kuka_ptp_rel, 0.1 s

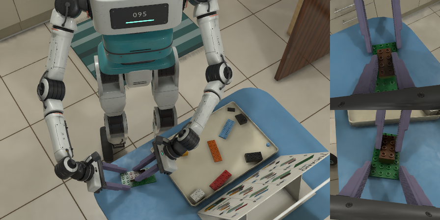R joints 45 22 -35 48 -94 81 -92, 548 -125 17, -5 73 -68, 100 7 0, 62. L joints 48 10 -54 60 -100 61 -60, 545 -74 39, 5 -71 -70, -100 -7 0, 30. Torso joints 399. Base. Camera 1241 -133 1462, -56 12 -82, 18 98 3

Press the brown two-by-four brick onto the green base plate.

R: GRIP(52.5)
L: PTP_REL {A1 -0.07, A2 0.08, A3 -0.46, A4 0.40, A5 -0.72, A6 -0.26, A7 0.44}
L: GRIP(0.7)
